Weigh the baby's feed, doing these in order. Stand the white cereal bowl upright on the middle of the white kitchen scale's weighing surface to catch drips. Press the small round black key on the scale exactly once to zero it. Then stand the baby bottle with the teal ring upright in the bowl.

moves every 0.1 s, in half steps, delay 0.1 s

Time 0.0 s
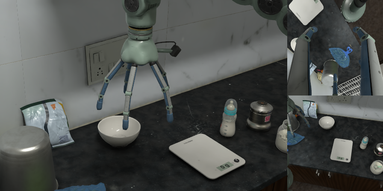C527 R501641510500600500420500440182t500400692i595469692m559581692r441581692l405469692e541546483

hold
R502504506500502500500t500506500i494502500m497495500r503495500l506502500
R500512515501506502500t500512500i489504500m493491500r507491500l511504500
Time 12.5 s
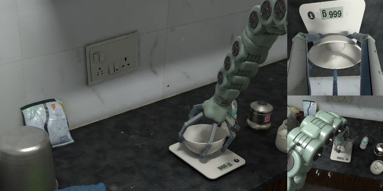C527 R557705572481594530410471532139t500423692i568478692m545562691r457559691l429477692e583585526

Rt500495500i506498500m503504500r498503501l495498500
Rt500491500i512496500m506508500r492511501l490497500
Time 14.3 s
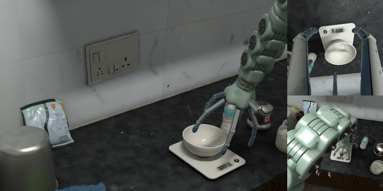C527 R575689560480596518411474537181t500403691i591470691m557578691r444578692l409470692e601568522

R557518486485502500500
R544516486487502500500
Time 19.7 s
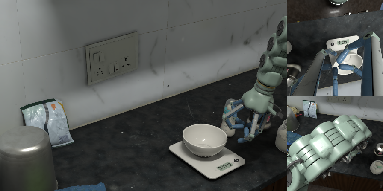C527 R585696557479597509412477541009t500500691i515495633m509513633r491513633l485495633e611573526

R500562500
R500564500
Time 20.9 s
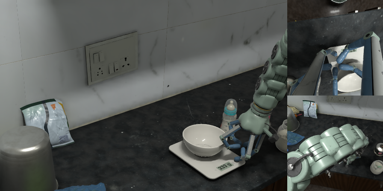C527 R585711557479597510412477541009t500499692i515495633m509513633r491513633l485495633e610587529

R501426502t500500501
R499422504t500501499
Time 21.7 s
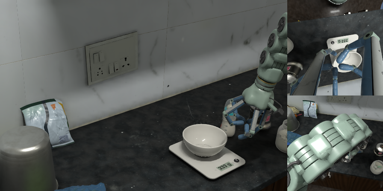C527 R585691557479597510412477541009t500500691i515495633m509513633r491513633l485495633e611569524

hold
Rt500495502i501500506m501501506r499501506l499500506
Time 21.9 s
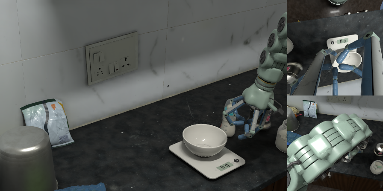C527 R585691557479597510412477541009t500500691i515495633m509513633r491513633l485495633e611569524

Rt500471507i512496530m508510530r492510530l488496530
Rt500442508i542486553m526536553r474536553l457486553
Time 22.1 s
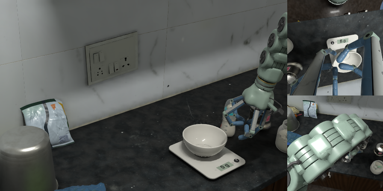C527 R585691557479597510412477541021t500490695i518494645m511516645r489516645l482494645e611569524

Rt500425501i562480547m538552547r462552547l438480547
Rt500436493i557482524m535548524r465548524l443482524
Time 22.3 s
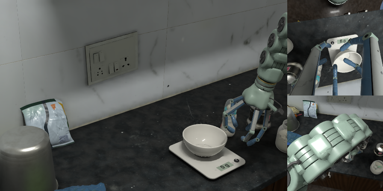C527 R585691557479597510412477541110t500439700i558481687m536549687r464549688l442481687e611569524

Rt500461491
Ri517495499m510514499r490514499l483495499
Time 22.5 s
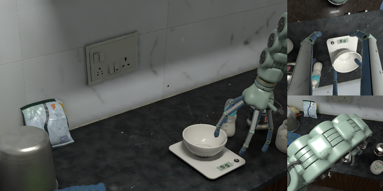C527 R585691557479597510412477541173t500405693i587472692m554574693r446574693l413472693e611569524

Rt500493498m505507499r495507499
hold
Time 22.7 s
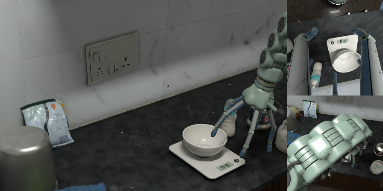C527 R585691557479597510412477541182t500400691i594469691m558580692r442580692l406469692e611569524

Rt500499500
Rt500502500
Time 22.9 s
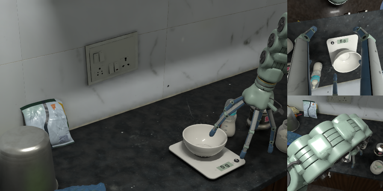C527 R585691557479597510412477541182t500398691i595469691m559581692r441581692l405469691e611569524

R499500503t500507500i497501500m498498500r502498500l503501500
R499494511499500498500t500512500i491503500m495493500r505493500l508503500
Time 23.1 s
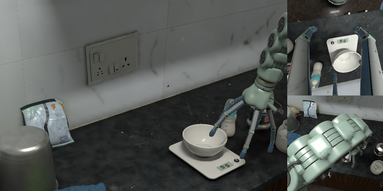C527 R585691558479597510412477541182t500401691i594469691m558580692r442580692l406469691e611569525

R498490526501500496500t500512500i488504500m493491500r507491500l511504500
R496484547503500495500t500509500i488504500m494491500r506491500l511504500
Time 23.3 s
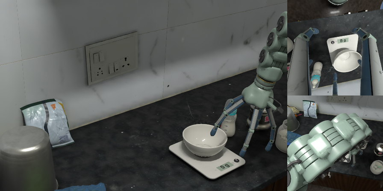C527 R585690560480598510411478541169t500411691i586472691m554574692r446574692l414472692e609569525

R497478564504500492500t500506500i489504500m494491500r506492500l511504500
R497474578505498490500t500504500i488504500m494491500r506492500l511504500
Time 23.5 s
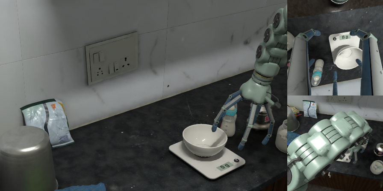C527 R585688566483598510411480541157t500415692i579474691m550568692r450568692l421474692e607569527

R498470593507498489500t500505500i488504500m494491500r506492500l511504500
R500468599507500489500t500507500i488504500m494491500r506492500l511504500
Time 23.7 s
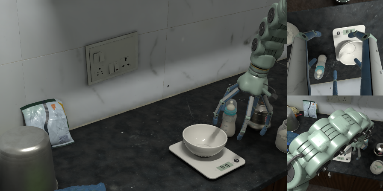C527 R585685576486598512410483539145t500418692i570477691m545562692r454563692l428477692e603570530

R500466601507500489500t500508500i488504500m494491500r506492500l511504500
R499468597507500489500t500508500i488504500m494491500r506491500l511504500
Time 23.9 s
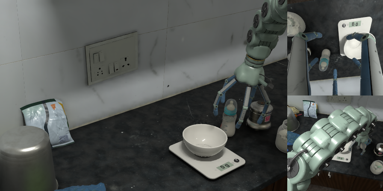C527 R585681587490599513409486539133t500424692i563480691m541557692r458558692l435479692e599573534

R500474588508500491500t500509500i488504500m494491500r506491500l511504500e481536533
R499480571508500491500t500509500i488504500m493491500r506491500l511504500
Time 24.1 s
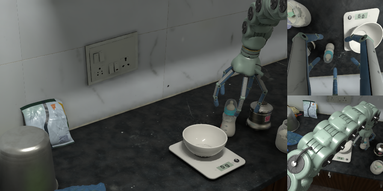C527 R586678596493599514409488539120t500430692i555482691m537551692r462552692l443481692e597577538

R498484559506500494500t500509500i495502500m493491500r507491500l511504500
R496492541505500496500t500510500i495502500m493491500r507491500l505502500
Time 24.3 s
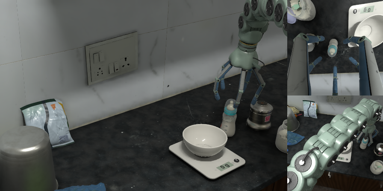C527 R585676603496599516408490538106t500436692i549484691m533545692r466546692l450484692e595582541

R500498525t500510500m497496500r503496500l505501500
R502496512504500499500t500510500m498497500r503496500
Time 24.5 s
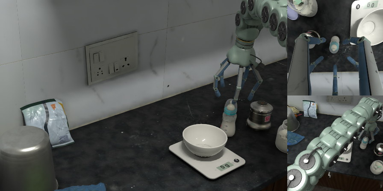C527 R586675606497599517408490538094t500443692i547485691m529540692r470542692l452484692e595586542

Rt500501500r501498500l502501500
R501500502t500504500i492503499m494492499r506491499l508503499
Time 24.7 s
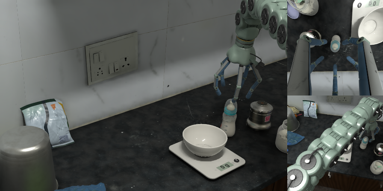C527 R585675606497598518408490538089t500447692i546485691m529540692r471540692l454485692e595586542

Ri499500500m499499500r501499500l501500500
Rt500505500m501501500
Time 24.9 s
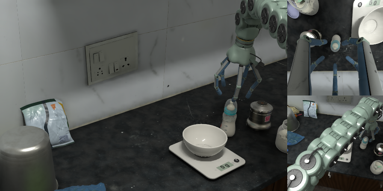C527 R586675606497598518408490538081t500449692i542486691m526535691r474536691l458486691e595586542

R500504500t500503500r498503500l496499500
R502514499
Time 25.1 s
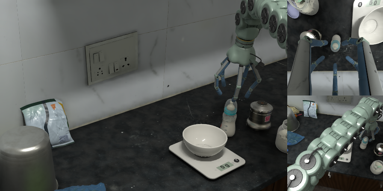C527 R586675606497598518408490538084t500451692i545485691m528538692r472539692l455485691e595586542

R503526501
R505546503
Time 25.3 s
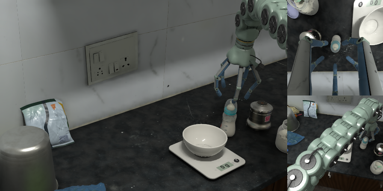C527 R586678606497598518408491538084t500452692i545485691m528539692r472539692l454485691e595588543

R505564503
R505572503503500501500
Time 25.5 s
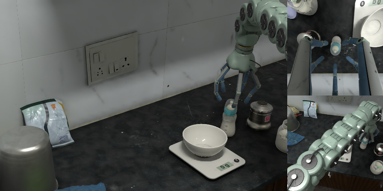C527 R586685606497599517408491538084t500452692i545485691m528539692r472539691l454485691e595593543

R503572503
R502566499
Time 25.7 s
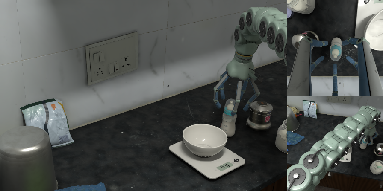C527 R587692607497598518408490538084t500452692i545485691m528539692r472539691l454485691e596598544

R497554499
R496536501
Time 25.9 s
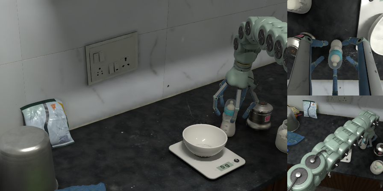C527 R587698607497598518408490538084t500452692i545485691m528539692r472539691l454485691e595603544

R499526503
R501516502
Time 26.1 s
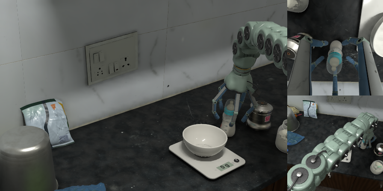C527 R586701607497598518408490538084t500452692i545485691m528539692r472539691l454485691e595605544

hold
hold
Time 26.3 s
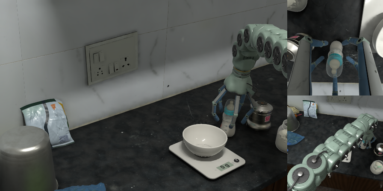C527 R587702607497598518408490538084t500452692i545485691m528539692r472539691l454485691e595606544

hold
hold
